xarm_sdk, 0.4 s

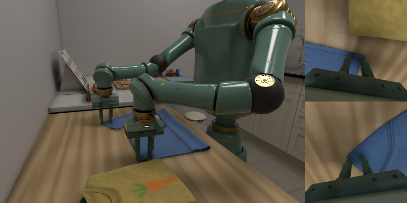R 580 -52 15, 0 0 -100, -100 -6 0, 28. L 480 256 15, 0 0 -100, 100 5 0, 28. Base. Camera 600 772 347, -26 -92 -29, -96 27 2
right.set_servo_cartesian([579.9, -52.3, 14.7, 179.8, -0.1, -86.6])
right.set_gripper_position(213)
left.set_servo_cartesian([480.0, 256.5, 14.6, 179.8, 0.0, 93.1])
left.set_gripper_position(215)
base.move(0.0, 0.0, 0.0)

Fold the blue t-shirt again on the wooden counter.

right.set_servo_cartesian([579.0, -52.9, 10.2, 179.9, -0.1, -86.7])
left.set_servo_cartesian([480.0, 255.6, 10.1, 179.7, -0.1, 93.1])
left.set_gripper_position(214)
